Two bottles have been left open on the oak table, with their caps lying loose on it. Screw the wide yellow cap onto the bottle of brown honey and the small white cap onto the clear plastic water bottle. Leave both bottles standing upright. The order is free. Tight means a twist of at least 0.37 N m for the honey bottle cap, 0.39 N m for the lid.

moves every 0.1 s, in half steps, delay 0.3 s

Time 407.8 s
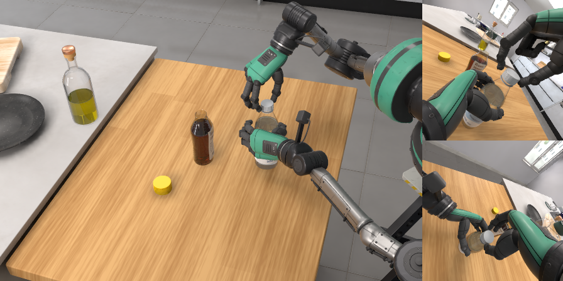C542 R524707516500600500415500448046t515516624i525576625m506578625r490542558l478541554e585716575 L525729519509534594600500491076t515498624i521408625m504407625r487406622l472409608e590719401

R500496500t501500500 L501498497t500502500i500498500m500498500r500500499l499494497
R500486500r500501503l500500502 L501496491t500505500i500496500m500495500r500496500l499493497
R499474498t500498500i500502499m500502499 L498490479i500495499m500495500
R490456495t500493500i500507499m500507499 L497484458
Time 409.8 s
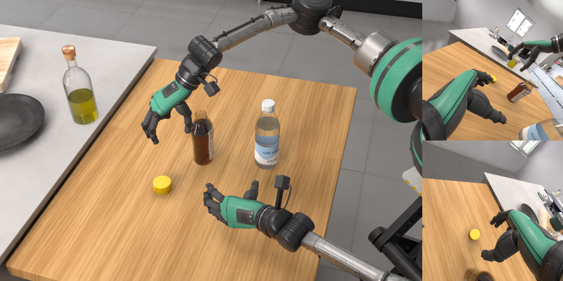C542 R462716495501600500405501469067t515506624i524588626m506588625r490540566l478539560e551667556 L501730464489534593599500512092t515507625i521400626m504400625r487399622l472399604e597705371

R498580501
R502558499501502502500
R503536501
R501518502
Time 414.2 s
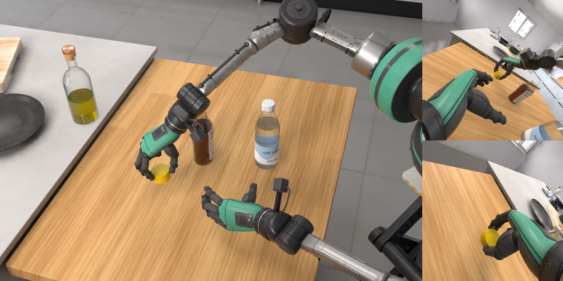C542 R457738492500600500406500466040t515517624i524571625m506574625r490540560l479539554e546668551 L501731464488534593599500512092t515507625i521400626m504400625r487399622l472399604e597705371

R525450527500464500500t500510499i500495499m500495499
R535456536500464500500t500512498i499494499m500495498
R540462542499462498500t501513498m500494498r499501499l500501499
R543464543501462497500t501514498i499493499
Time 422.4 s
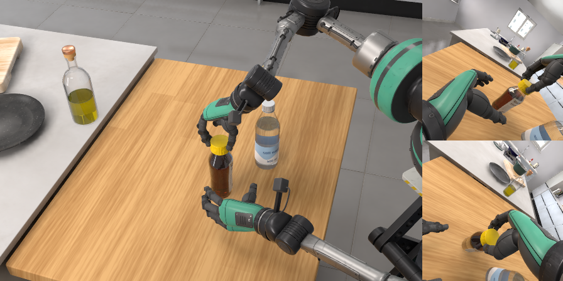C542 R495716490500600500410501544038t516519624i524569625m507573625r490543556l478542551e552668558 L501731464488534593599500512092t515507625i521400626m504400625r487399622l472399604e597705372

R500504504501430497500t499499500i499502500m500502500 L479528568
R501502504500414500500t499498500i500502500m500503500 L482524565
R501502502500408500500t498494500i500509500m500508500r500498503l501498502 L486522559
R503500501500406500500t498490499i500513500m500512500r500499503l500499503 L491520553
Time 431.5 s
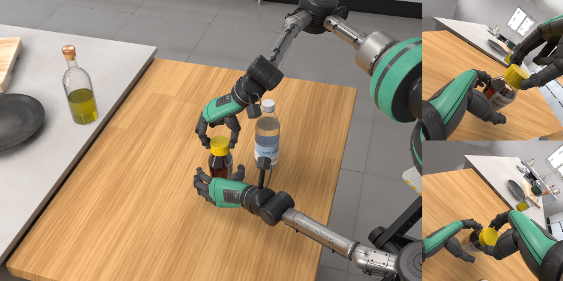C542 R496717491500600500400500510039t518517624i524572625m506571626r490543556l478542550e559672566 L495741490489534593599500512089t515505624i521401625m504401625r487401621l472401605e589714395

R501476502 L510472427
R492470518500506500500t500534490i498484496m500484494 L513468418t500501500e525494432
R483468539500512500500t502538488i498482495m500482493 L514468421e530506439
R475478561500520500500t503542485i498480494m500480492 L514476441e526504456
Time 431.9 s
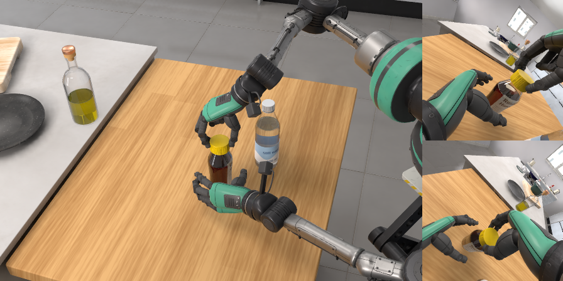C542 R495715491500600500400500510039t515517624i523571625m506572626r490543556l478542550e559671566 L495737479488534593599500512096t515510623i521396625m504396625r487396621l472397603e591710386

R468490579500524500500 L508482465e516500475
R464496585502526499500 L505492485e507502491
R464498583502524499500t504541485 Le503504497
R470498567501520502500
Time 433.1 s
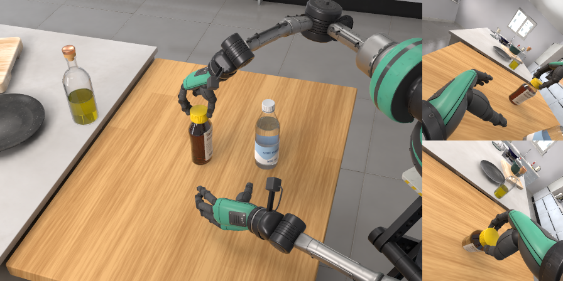C542 R482717520500600500408500539039t514518624i524571625m506572626r490543556l478542550e564683572 L498732465488534593599500512096t515511623i521396625m504396625r487396621l472397603e597711375

Rt500499500i500502500m500501500
Rt500498500i500502500m500502500
Rt500495500i500505500m500505500r500499501l500499501
Rt500492500i500511500m500511499r500499502l500499503
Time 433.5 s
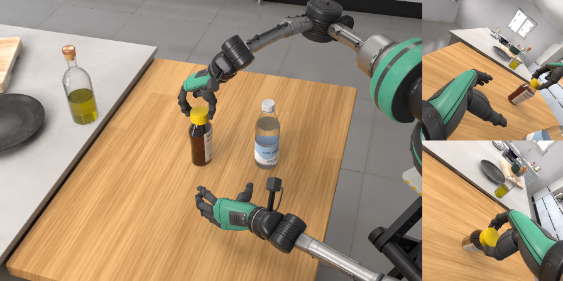C542 R482717520500600500408500539044t514516624i524574625m506574626r490543556l478542550e564682572 L498732465488534593599500512096t515511623i521396625m504396625r487396621l472397603e597711376

Rt501490500i500513500m500513499r500499505l501498506
Rt501494500i500508500m500508500r500499504l500499504
Rm500503500r500499507
Rl501498503
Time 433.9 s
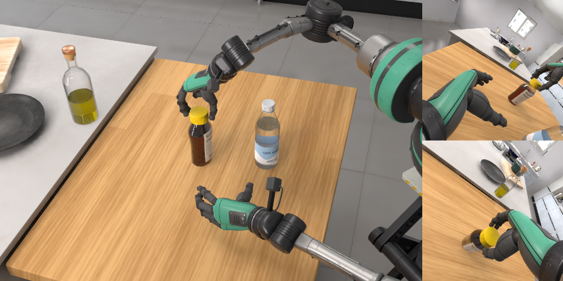C542 R482718520500600500408500539062t514508624i524585626m506585625r490542558l478541553e564683572 L498732465488534593599500512096t515511623i521396625m504396625r487396621l472397603e597711376

Rr500499504
Rr500500502l501499503
Rr500500501
Rt500501500
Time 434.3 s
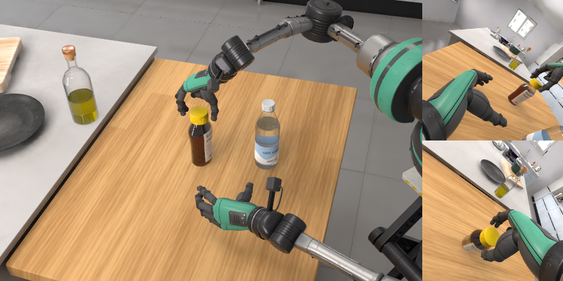C542 R482718520500600500408500539068t515505624i524587625m506588625r490540566l479538558e564683572 L498732465488534593599500512096t515511623i521396625m504396625r487396621l472397603e597711376

hold
R500498500
R500488500
R502476499
R504454499
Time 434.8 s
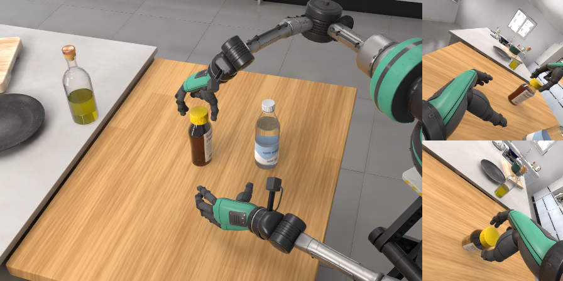C542 R482717520500600500408500539067t515506624i524587625m506588625r490540566l479539559e564683572 L498732465488534593599500512096t515511623i521396625m504396625r487396621l472397603e597711376

R508436499
R521422498
R536420499
R544424498
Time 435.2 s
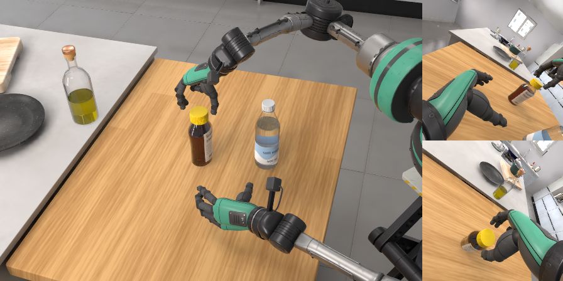C542 R483708520500600500408500539067t515506624i524587625m506588625r490540566l479539559e564680571 L498732465488534593599500512096t515511623i521396625m504396625r487396621l472397603e597711376

R542436497
R529454497
R517472500499500498500
R508486499
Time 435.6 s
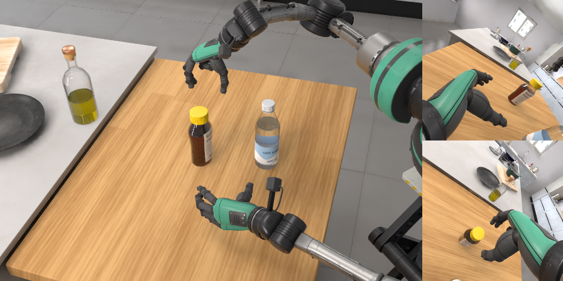C542 R491692520499600500408499539067t515506624i524587625m506588625r490540566l479539559e564677571 L498732465488534593599500512096t515511623i521396625m504396625r487396621l472397603e597711376

hold
hold
hold
hold
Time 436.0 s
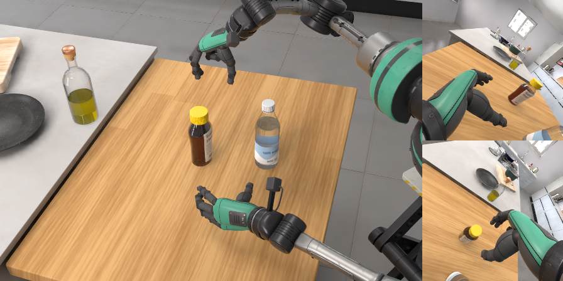C542 R494689519500600500408500539067t515506624i524587625m506588625r490540566l479539559e564676571 L498732465488534593599500512096t515511623i521396625m504396625r487396621l472397603e597711376

hold
hold
hold
hold
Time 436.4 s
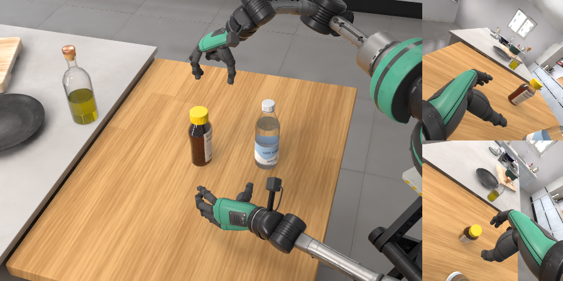C542 R494689519500600500408500539067t515506624i524587625m506588625r490540566l479539559e564676571 L498732465488534593599500512096t515511623i521396625m504396625r487396621l472397603e597711376

hold
hold
hold
hold
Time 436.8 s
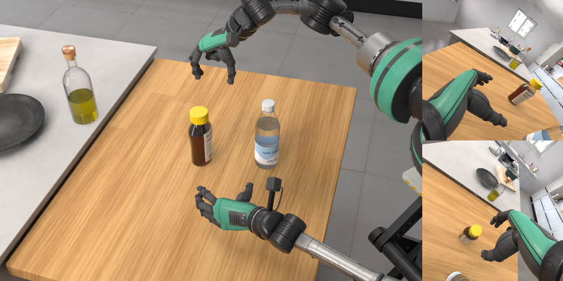C542 R494689519500600500408500539067t515506624i524587625m506588625r490540566l479539559e564676571 L498732465488534593599500512096t515511623i521396625m504396625r487396621l472397603e597711376

done
